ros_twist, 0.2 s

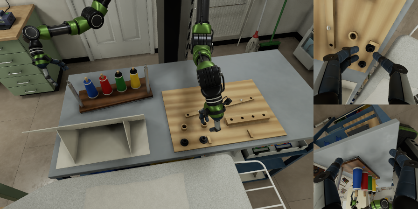R 715 -377 95, -11 40 -91, -96 -28 -1, 110, tips 0 -65 146, 12 62 147, -12 63 147. L 719 463 105, 0 0 -100, 66 75 0, 32, tips 0 25 146, 12 -24 146, -12 -24 146. Base. Camera 1182 448 813, -54 -27 -80, -40 92 -4

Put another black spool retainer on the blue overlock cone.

right_twist: {linear: {x: 0.000, y: 0.000, z: 0.000}, angular: {x: 0.00, y: 0.00, z: 0.00}}
right_gripper: {position: 0.110}
right_thumb: {thumb_x: 0.000, thumb_y: 0.000, thumb_z: 0.000}
right_index: {index_x: 0.000, index_y: 0.000, index_z: 0.000}
right_middle: {middle_x: 0.000, middle_y: 0.000, middle_z: 0.000}
left_twist: {linear: {x: 0.046, y: -0.002, z: -0.059}, angular: {x: 0.00, y: 0.00, z: 0.00}}
left_gripper: {position: 0.032}
left_thumb: {thumb_x: 0.000, thumb_y: 0.000, thumb_z: 0.000}
left_index: {index_x: 0.000, index_y: 0.000, index_z: 0.000}
left_middle: {middle_x: 0.000, middle_y: 0.000, middle_z: 0.000}
cmd_vel: {linear: {x: 0.000, y: 0.000}, angular: {z: 0.00}}
